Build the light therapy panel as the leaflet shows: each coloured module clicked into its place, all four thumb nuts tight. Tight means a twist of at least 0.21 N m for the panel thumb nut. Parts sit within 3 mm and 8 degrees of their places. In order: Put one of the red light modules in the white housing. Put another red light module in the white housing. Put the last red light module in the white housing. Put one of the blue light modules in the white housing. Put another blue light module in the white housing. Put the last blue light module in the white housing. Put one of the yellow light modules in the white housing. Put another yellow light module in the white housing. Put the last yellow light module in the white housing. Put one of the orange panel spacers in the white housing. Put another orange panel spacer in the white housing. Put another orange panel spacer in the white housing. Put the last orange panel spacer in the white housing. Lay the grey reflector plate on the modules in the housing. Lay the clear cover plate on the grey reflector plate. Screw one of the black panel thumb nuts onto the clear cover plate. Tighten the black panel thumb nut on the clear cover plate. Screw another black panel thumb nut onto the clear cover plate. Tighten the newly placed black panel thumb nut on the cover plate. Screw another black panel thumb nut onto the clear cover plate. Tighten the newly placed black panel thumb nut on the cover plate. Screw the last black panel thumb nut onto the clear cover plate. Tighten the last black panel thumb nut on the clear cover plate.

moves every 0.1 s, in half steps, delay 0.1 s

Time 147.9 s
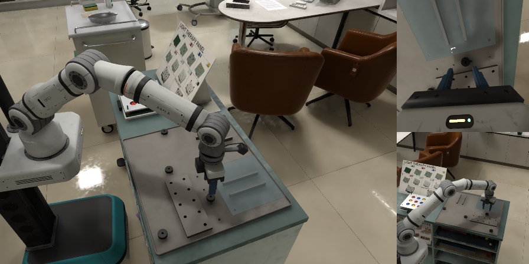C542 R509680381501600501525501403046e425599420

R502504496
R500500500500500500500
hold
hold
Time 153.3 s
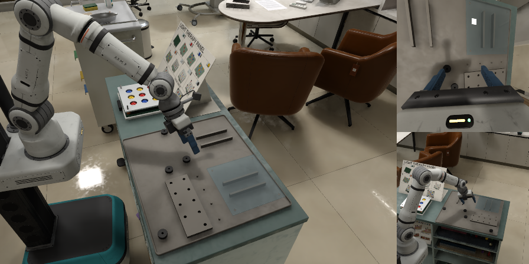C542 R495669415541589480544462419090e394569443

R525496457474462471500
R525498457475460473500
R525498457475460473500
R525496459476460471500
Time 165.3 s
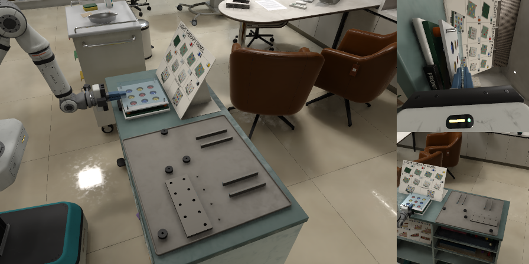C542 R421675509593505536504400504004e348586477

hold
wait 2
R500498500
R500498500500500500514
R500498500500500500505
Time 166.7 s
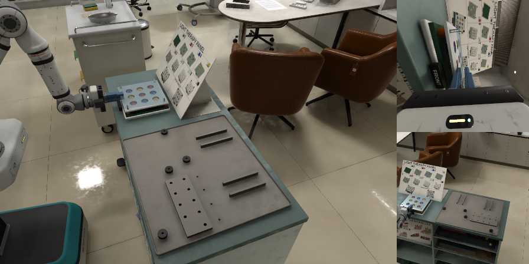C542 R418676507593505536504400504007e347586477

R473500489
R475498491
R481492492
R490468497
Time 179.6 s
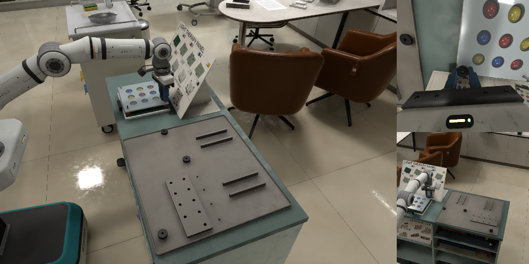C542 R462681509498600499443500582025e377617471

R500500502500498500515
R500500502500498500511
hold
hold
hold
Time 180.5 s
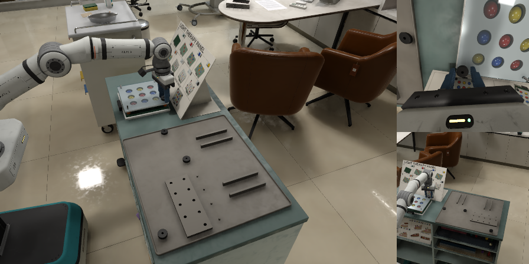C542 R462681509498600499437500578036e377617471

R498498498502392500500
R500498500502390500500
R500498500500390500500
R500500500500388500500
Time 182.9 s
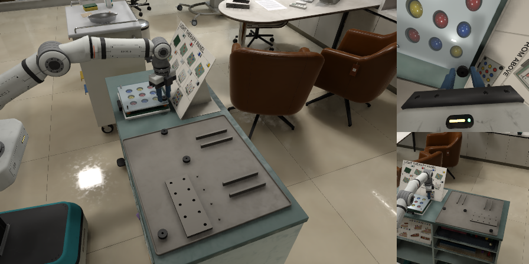C542 R466680507499600501550500587036e377616470

R498500500500434500500
hold
hold
R500498500
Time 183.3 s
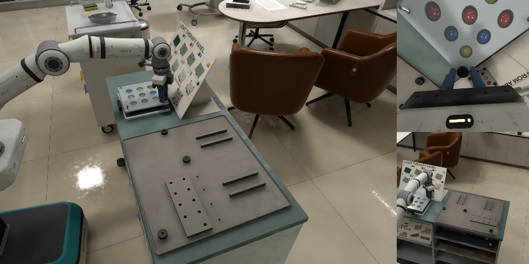C542 R465680508499600500522500597036e377616470

R500500500500500500464
hold
hold
hold
hold
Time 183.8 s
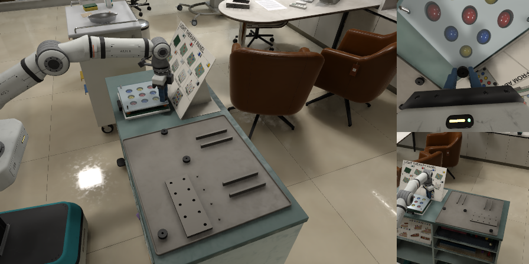C542 R465680508499600500522500597026e377616470

hold
R500498500500508500500
R500498500500546500500
R500498500500588500500
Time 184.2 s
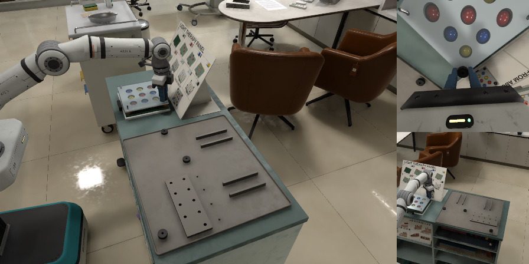C542 R465680508499600500529500596025e377616470

R500498500500608500500
R500498500500610500500
R500498498500610500500
R500498498500612500500
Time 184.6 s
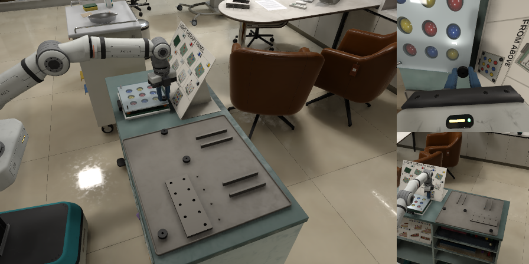C542 R467680505500600501588500547025e377616470

R498498498500612500500
R498498498500612500500
R498498498500612500500
R498498498500610500500
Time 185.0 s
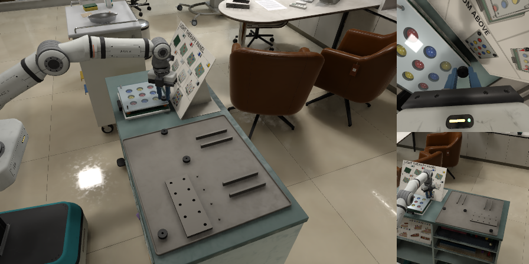C542 R466680502501600501594500465025e376615470

R498496498500610500500
R498496496500612500500
R498498496500612500500
R500498496500610500500
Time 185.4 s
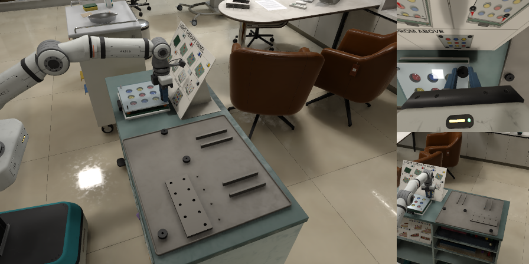C542 R463681500502600500537500407025e376615470

R498498496500610500500
R498498498500612500500
R498498498500612500500
R498498498500612500500
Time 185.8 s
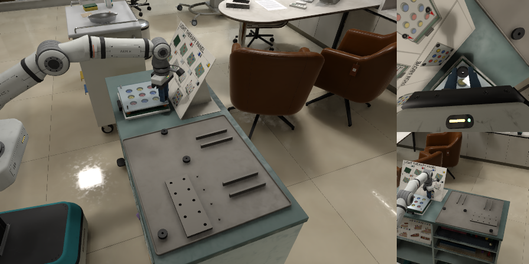C542 R460681502501600499456500410025e377615470

R498498498500612500500
R498498498502610500500
R500496498500610500500
R500496498500612500500
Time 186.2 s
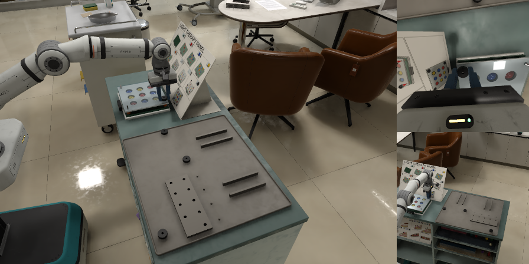C542 R459681505500600499404500473025e377615470

R500496498500612500500
R500498500500610500500
R500498500500610498500
R500498500500604498500
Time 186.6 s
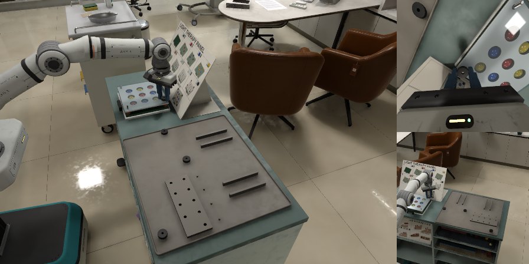C542 R460681508499600499415499553025e377616470

R500498500500566500500
hold
hold
hold
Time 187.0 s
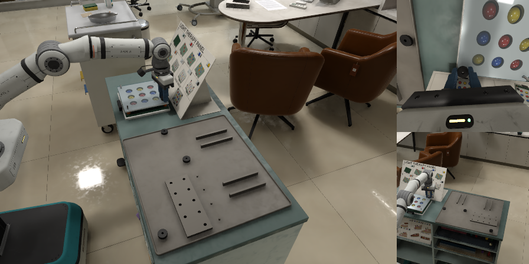C542 R462681508498600500442499582025e377616470

R500498500500500500515
R500498500500500500511
hold
hold
R500500500500474500500
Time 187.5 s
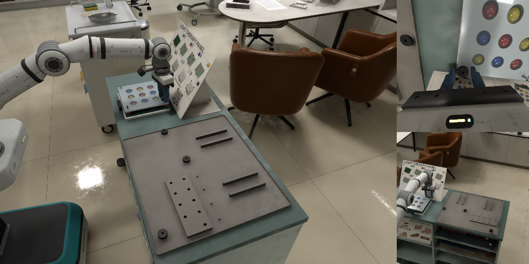C542 R462680508498600500442499582036e377616470

R500500500500430498500
R500498500500400498500
R498498500500390500500
R498498500500390500500
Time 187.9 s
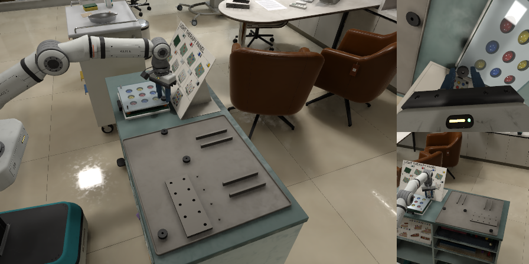C542 R460680508500600499413500549036e376615470

R500500500500390500500
R500498500500388500500
R500500500500388500500
R500500500500390500500
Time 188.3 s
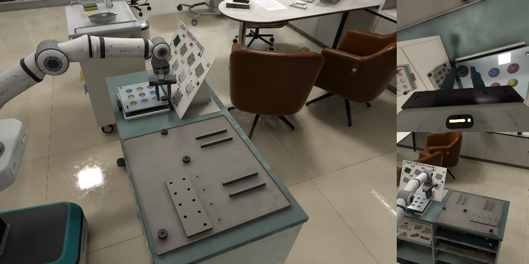C542 R459680505500600499405500468036e376615470

R500498500500390500500
R500498500500388500500
R500500498500388500500
R500500498500390500500
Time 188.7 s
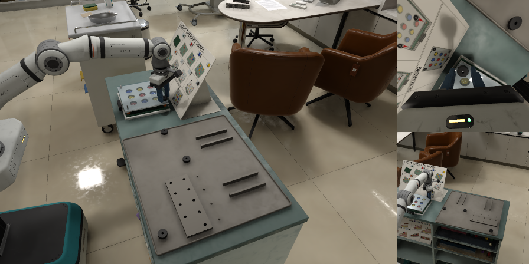C542 R460680501501600500470500405036e376615470

R500502500500390500500
R498502500500388500500
R498500500500388500500
R500498500500390498500
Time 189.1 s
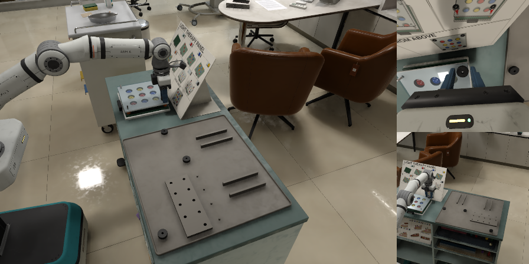C542 R463681500501600501542500409036e377615470

R500498500500390498500
R500498500500388500500
R500498500500388500500
R500500500500390500500
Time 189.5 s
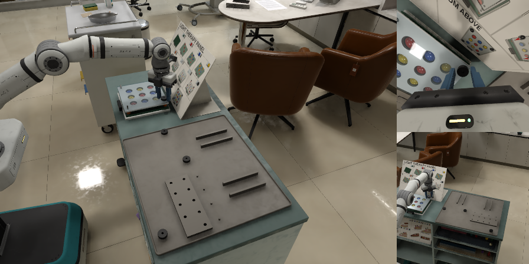C542 R466680502500600502598500480036e377616470

R500498500500390500500
R500498500500388500500
R500498498500388498500
R500498498500390498500
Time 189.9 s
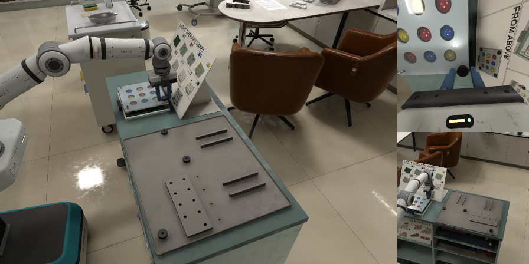C542 R467680505499600502586500551036e377616470

R500498500500390500500
R500500500500414500500
R500500500500458500500
hold
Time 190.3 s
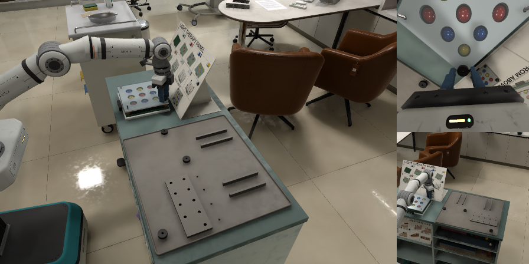C542 R466680508498600501527500596036e377616470

hold
R500500500500500500464
hold
hold
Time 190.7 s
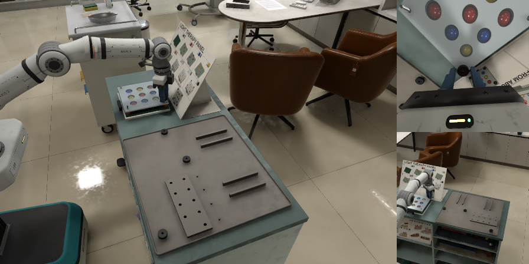C542 R465680508499600501522500598036e377616470

hold
hold
hold
R498500498500508500500
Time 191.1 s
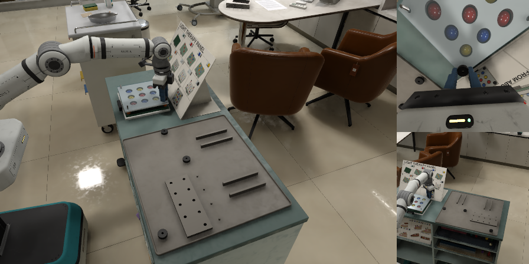C542 R465680508499600501522500598026e377616470

R498500498500548500500
R498500498500588500500
R498500498500608500500
R498500498500612500500
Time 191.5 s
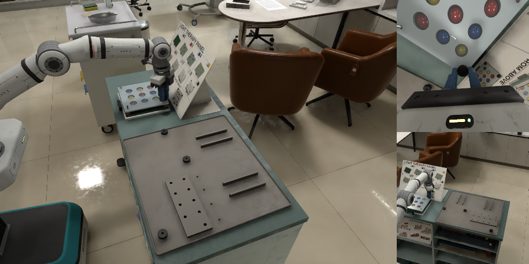C542 R466680507499600501553499585025e377616470

R496500498500612502500
R496500498500612502500
R494500499500612502500
R496500498500612502500
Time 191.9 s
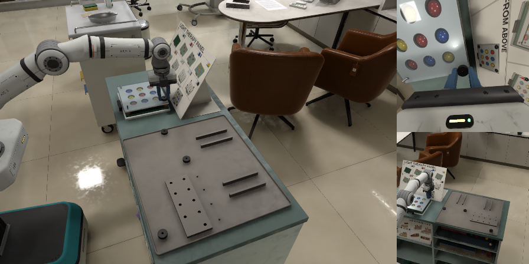C542 R467680504501600502599499517025e376615470

R496500498500612502500
R496500498500612502500
R496500500500612502500
R496500500500612502500
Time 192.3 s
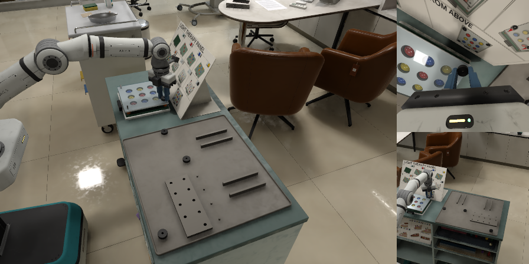C542 R465680501502600501579499438025e376614470

R496500500500612502500
R496502500500612502500
R496500500502612502500
R496500502502610500500
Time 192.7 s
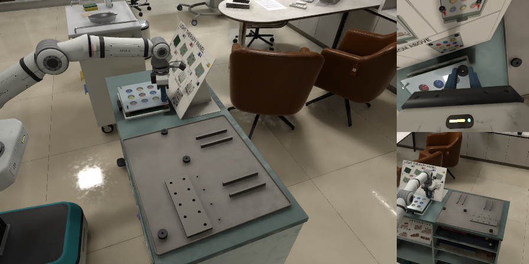C542 R461680501502600500506499400025e376615470

R496500502500610500500
R498500502500612500500
R498500502502612500500
R498500502502612500500
